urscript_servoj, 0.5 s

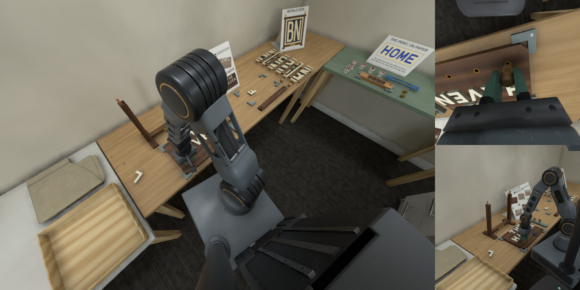R joints -21 24 139 1 18 -169, 334 104 825, 0 0 -100, -16 99 0, 24. Torso joints 486. Base. Head -31 60. Camera -3 132 1497, 43 -26 -87, -52 -86 0
servoj([-0.3601, 0.4109, 2.4255, 0.0122, 0.3079, -2.9501])
rq_move(189)
set_torso([0.486])
set_base([0.000, 0.000, 0.0000])
set_head([-0.5440, 1.0476])

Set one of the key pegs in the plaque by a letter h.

servoj([-0.3607, 0.4502, 2.4202, 0.0137, 0.2740, -2.9422])
rq_move(255)
